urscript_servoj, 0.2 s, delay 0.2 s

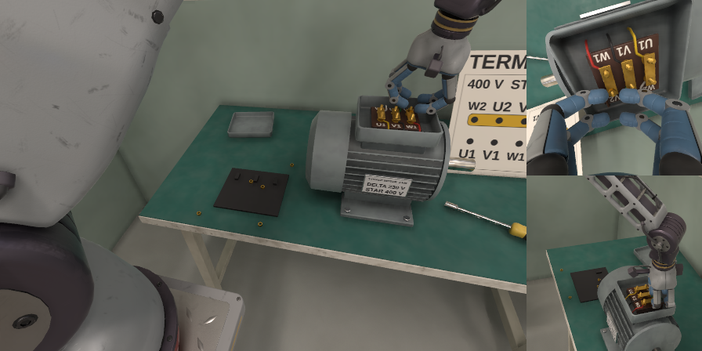R joints 37 43 85 13 50 -122, 802 -358 229, 13 11 -98, 22 97 14, 13, tips 18 -14 131, 18 14 130, -18 15 130, -18 -14 130. Torso joints 455. Base. Camera 225 -215 535, 70 24 -68, 25 -96 -7
servoj([0.6488, 0.7482, 1.4915, 0.2223, 0.8723, -2.1271])
rq_move(229)
set_thumb([0.018, -0.014, 0.131])
set_index([0.018, 0.014, 0.130])
set_middle([-0.018, 0.015, 0.130])
set_ring([-0.018, -0.014, 0.130])
set_torso([0.455])
set_base([0.000, 0.000, 0.0000])

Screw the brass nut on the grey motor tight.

servoj([0.6339, 0.8069, 1.3772, 0.1910, 1.0668, -2.8087])
rq_move(228)
set_index([0.018, 0.015, 0.130])
set_middle([-0.018, 0.014, 0.130])
set_base([0.000, 0.000, 0.0001])
